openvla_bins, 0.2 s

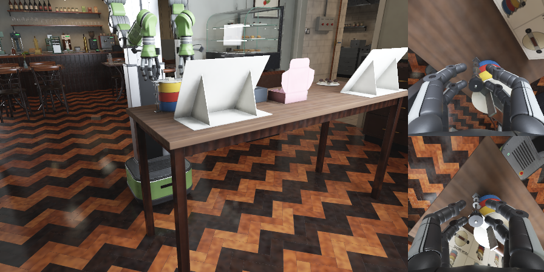R -254 -285 1280, 1 94 35, 24 -34 91, 34, tips 18 -25 147, 18 25 147, -18 25 146, -18 -25 147. L -84 -312 1346, 2 94 34, -22 34 -91, 34, tips 18 25 146, 18 -25 146, -18 -25 147, -18 25 146. Base. Camera 1160, -2 -94 -34

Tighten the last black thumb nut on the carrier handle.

128 130 123 127 56 102 70 128 128 128 128 128 128 128 128 128 128 128 128 128 126 134 126 48 99 69 128 128 128 128 128 128 128 128 128 128 128 128 128 128 128
